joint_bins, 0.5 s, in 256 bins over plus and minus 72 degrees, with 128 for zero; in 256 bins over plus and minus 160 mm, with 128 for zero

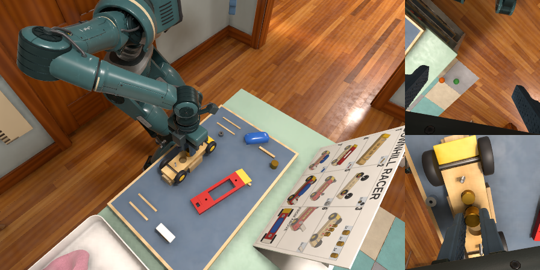R joints 15 115 -37 121 -78 61 -43, 292 -457 94, 0 0 -100, 86 -50 0, 19. L joints 110 10 -72 94 -68 109 -89, 352 -15 332, 0 0 -100, 0 100 0, 110. Torso joints 330. Base. Camera 420 -870 758, -12 58 -81, 98 20 0

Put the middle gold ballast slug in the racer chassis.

127 127 128 128 127 127 129 33 128 128 128 128 128 128 128 255 128 128 128 128
